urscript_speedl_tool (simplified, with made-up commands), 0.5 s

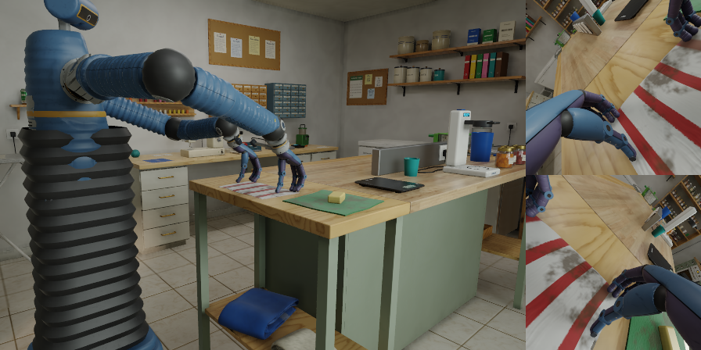R 82 280 1298, -7 100 -6, 76 9 65, 61, tips 15 3 144, 23 80 142, 6 80 142, -11 80 138. L -69 280 1482, -7 100 -6, -82 -9 -56, 60, tips 15 -4 143, 23 -80 142, 6 -79 142, -11 -79 138. Camera 1210, 0 17 98, 100 0 0

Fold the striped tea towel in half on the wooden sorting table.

right: speedl(in_tool([0.005, -0.074, 0.006, 0.00, 0.00, 0.00]), a=5)
right: rq_move(122)
right: set_thumb([0.000, 0.000, 0.000])
right: set_index([0.002, -0.002, -0.001])
right: set_middle([0.000, 0.000, 0.000])
right: set_ring([0.000, 0.000, 0.000])
left: speedl(in_tool([0.004, 0.070, 0.009, 0.00, 0.00, 0.00]), a=5)
left: rq_move(125)
left: set_thumb([0.000, 0.000, 0.000])
left: set_index([0.000, 0.000, 0.000])
left: set_middle([0.000, 0.000, 0.000])
left: set_ring([0.000, 0.000, 0.000])
